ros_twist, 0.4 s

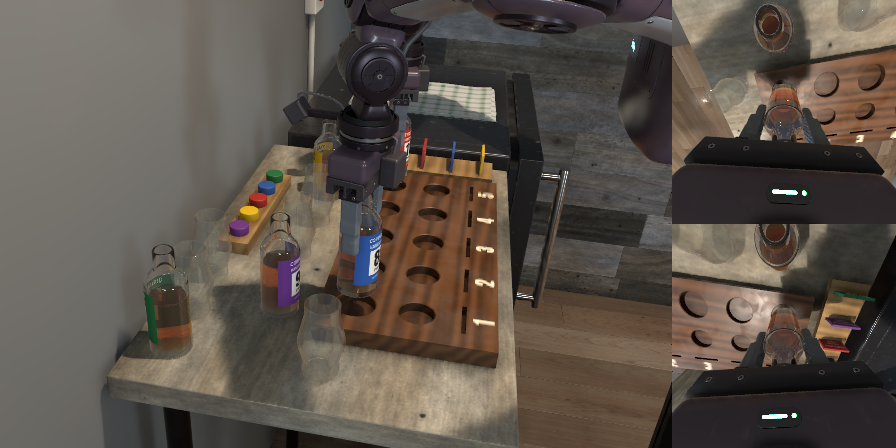R 448 -204 983, 0 0 -100, 22 -97 0, 49. L 448 166 992, 0 0 -100, -25 -97 0, 50. Base. Camera 351 894 1414, 15 -86 -49, -98 -19 4

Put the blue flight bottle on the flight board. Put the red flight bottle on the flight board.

right_twist: {linear: {x: -0.001, y: 0.003, z: -0.029}, angular: {x: 0.00, y: -0.01, z: -0.02}}
right_gripper: {position: 0.039}
left_twist: {linear: {x: -0.001, y: 0.001, z: -0.045}, angular: {x: 0.00, y: 0.01, z: 0.20}}
left_gripper: {position: 0.040}
cmd_vel: {linear: {x: 0.000, y: 0.000}, angular: {z: 0.000}}
